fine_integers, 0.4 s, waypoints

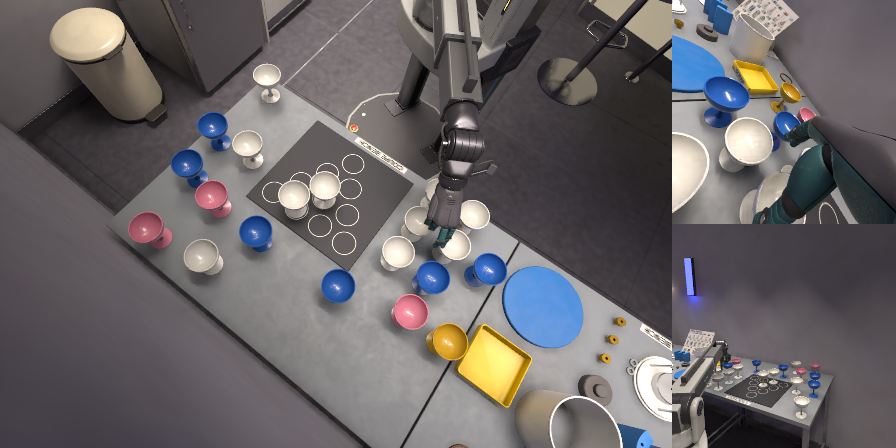R 506 616 139, -1 0 -100, 62 79 0, 93, tips 15 -10 122, 24 103 119, 6 105 123, -8 31 78, -18 32 70. Base. Camera 940 718 981, -22 -27 -94, -85 52 5
50557,61631,13935,-10260,-29633,8,9310,1479,-1023,12194,2421,10308,11928,611,10464,12289,-837,3140,7804,-1842,3209,7036,0,0,0

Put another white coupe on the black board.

48330,68087,12507,-10264,-29646,19,9310,1483,-1031,12195,2417,10331,11954,608,10486,12285,-837,3134,7774,-1818,3211,7003,-1,0,0
